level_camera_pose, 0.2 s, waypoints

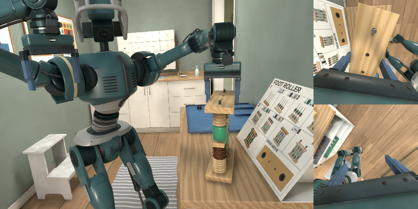R -276 62 564, 0 100 0, -67 0 -74, 110. L 205 169 677, 0 100 0, -93 0 36, 79. Base. Camera 408, -2 25 97, 100 7 0
R431516391500600500433500426110 L551542419500600500407500536079 B500500500

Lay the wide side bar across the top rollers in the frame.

L551542419500600500407500536070
